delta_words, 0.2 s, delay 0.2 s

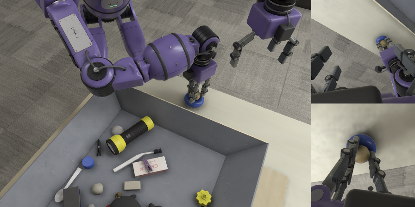R 155 719 615, 0 100 0, -58 0 82, 29. L 289 477 530, 0 100 0, -96 0 -30, 128. Camera 756, 0 79 61, 100 -1 0

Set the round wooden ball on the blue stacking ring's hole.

R down 2 tipaway 0 open 31 L right 0
